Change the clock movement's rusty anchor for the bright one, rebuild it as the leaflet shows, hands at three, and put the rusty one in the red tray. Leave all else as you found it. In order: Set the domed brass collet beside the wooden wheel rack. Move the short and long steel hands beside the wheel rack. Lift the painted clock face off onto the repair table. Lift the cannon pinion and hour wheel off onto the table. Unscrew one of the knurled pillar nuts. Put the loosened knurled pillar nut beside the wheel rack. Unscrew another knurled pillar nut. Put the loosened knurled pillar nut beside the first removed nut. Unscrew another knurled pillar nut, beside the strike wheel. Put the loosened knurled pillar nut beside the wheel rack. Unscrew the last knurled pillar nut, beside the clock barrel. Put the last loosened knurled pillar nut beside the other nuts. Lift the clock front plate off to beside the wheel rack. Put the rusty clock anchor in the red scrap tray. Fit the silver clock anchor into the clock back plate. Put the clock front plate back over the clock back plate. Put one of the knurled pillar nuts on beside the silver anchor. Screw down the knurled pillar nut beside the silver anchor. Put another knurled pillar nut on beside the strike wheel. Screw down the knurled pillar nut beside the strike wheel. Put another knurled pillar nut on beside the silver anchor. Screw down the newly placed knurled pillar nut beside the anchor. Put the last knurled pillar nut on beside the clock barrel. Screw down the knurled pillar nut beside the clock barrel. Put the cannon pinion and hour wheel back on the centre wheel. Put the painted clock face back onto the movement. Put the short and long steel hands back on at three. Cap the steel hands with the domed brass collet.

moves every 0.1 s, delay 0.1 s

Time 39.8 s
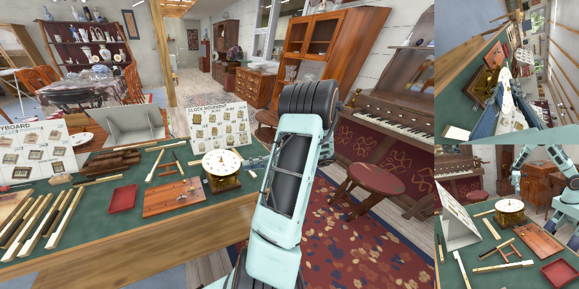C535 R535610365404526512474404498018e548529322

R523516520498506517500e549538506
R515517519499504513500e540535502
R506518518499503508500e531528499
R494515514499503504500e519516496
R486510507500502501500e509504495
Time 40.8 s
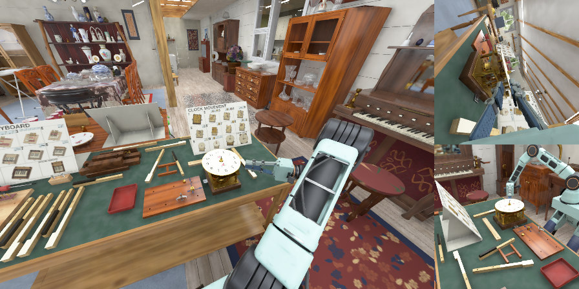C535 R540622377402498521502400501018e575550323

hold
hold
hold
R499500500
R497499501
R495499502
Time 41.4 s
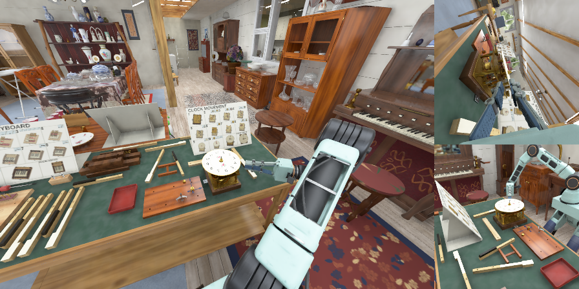C535 R539623377402499521501400501018e575550323

R494499502
R494499501
R494498501
R495498502
R495500502
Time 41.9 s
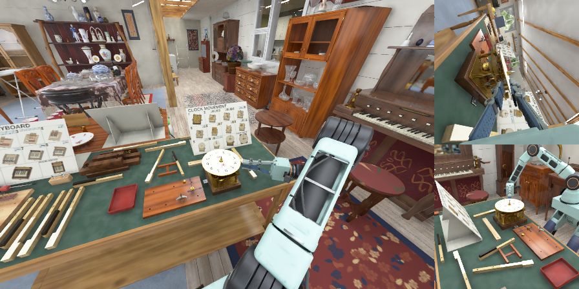C535 R536622378402499521501400501018e573549323

R495500501
R494500501
R494500502
R495500502
R495500501
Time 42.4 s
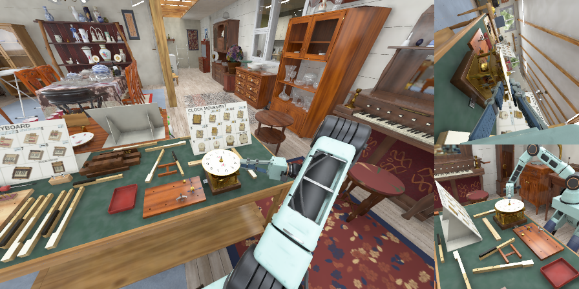C535 R533622379402499521502400501018e572548324

R495501501
R495501501
R495500501
R494500502
R494500502
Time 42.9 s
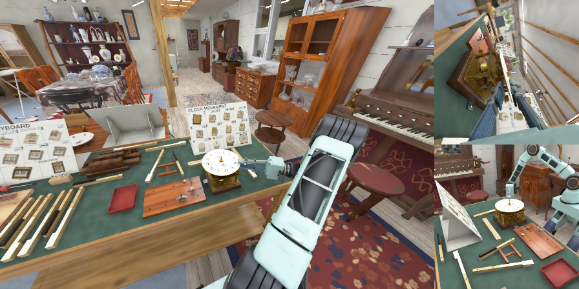C535 R530622379402499521501400501018e571548324

R495500501
R496500501
hold
hold
R500500500
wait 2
R500500500500499500482
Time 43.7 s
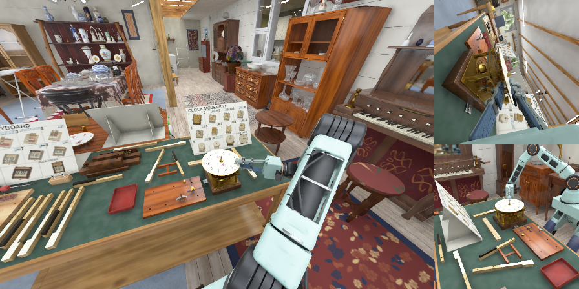C535 R528622380402499521501400501018e570547325

hold
hold
R500501500500501500500
hold
hold
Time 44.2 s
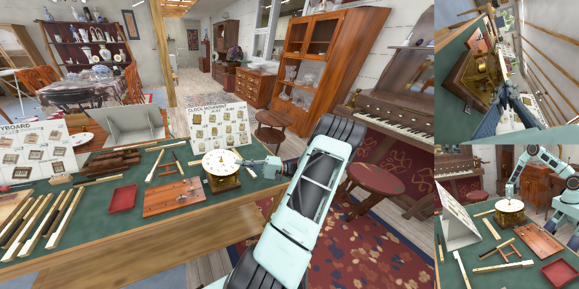C535 R528622380402498520502400501002e570547325

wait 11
R501500500
R500499500
R500498500
R500497500
hold
R500498500
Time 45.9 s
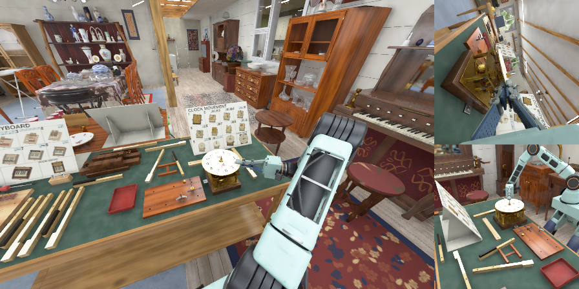C535 R528621380402499521501400501001e570547324

R500497500
R500497500
R500496500
R501496500
R501496499
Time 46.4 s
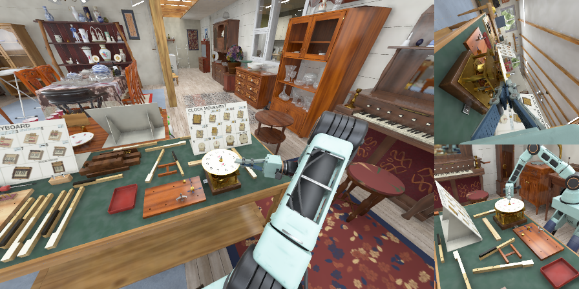C535 R528620380402500520501400501001e569546324

R501497500
R501497500
R500497500
hold
hold
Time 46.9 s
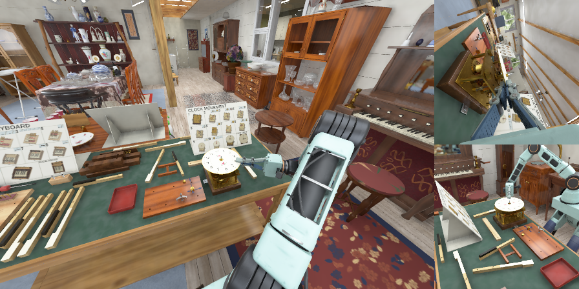C535 R528619380402499521501400501001e569545323

hold
hold
R500499500
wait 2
R500498500
R500496499500500502500
R500494499
R500493500501500503500
R500491500
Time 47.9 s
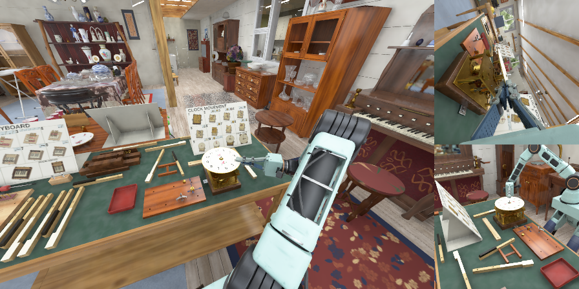C535 R528617380402499521502400501001e569544323

R500490500500500503500
R499489500
R500490500
R500490500
R501491500
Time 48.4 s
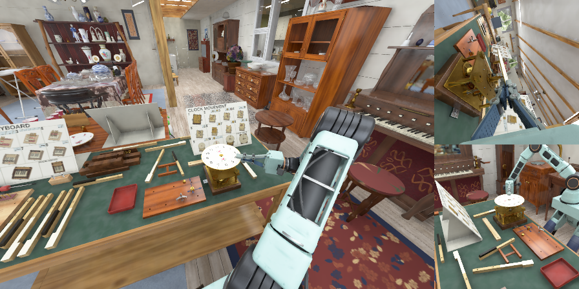C535 R528613380402496521504400501002e568542321

hold
R500498500
hold
hold
R500495500
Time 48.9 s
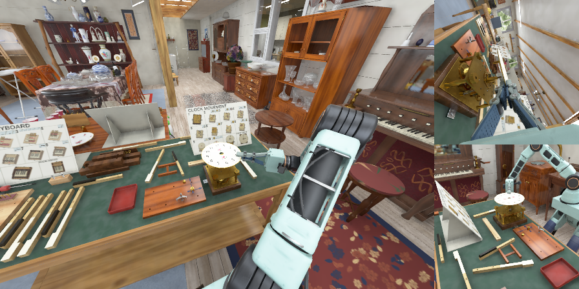C535 R528610380402496521504400501002e568540321

R501491500
R503488499
R505486499
R510487499
R517489498501500502500e509500492
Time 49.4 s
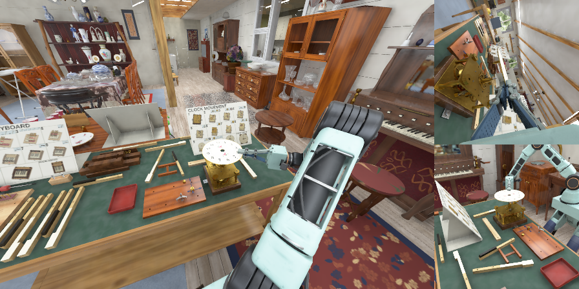C535 R530605380402496521504400501001e567538319

R524492497501502502500e515502487
R528495497500505501500
R530497496500507501500
R532499496500508501500
R534500496500509501500e518502482
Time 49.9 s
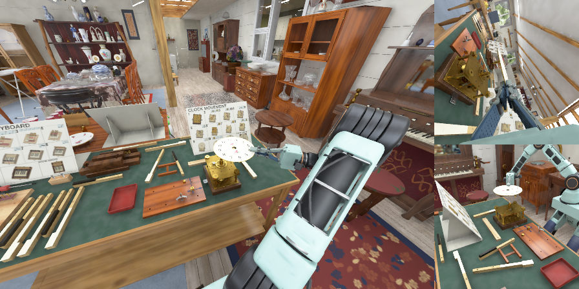C535 R542602378404496527504400501001e572537313

R534500497501509501500
R534500497501509501500e515504485
R533501498500508501500
R533502497500509501500
R533504497501509501500
